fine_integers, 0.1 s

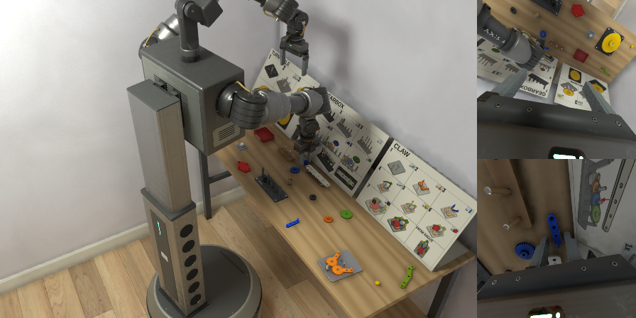R 550 -108 17, 0 0 -100, 99 -15 0, 31. L 538 -12 460, 0 0 -100, 0 100 0, 110. Base. Camera -776 -1215 1449, 49 59 -64, 75 -66 -2
54957,-10804,1699,-23854,-20415,39,3060,53757,-1211,45973,4,-31415,-6,11000,0,0,0

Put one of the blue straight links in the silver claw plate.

54921,-10935,1307,-23863,-20421,39,3060,53751,-1274,46019,3,-31412,-6,11000,-1,-1,-1
